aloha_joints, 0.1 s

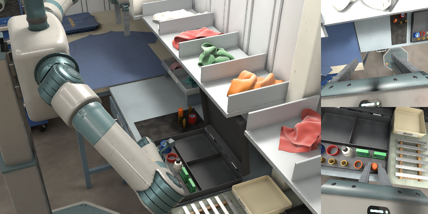R joints 48 59 -101 133 9 -73 93, 433 -279 45, 50 0 -87, 0 -100 0, 26. L joints 72 70 -47 125 101 -115 55, 439 407 417, 0 0 -100, 0 -100 0, 128. Torso joints 783. Base. Camera 7 -1286 1191, 28 77 -58, 94 -35 -2
[1.260, 1.229, -0.814, 2.182, 1.761, -2.006, 0.957, 1.00, 0.834, 1.037, -1.762, 2.328, 0.152, -1.272, 1.619, 0.20, 0.783, 0.000, 0.000, 0.000]

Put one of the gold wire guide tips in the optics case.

[1.260, 1.229, -0.814, 2.183, 1.761, -2.006, 0.957, 1.00, 0.873, 1.055, -1.741, 2.394, 0.210, -1.321, 1.599, 0.20, 0.783, 0.000, 0.000, 0.000]
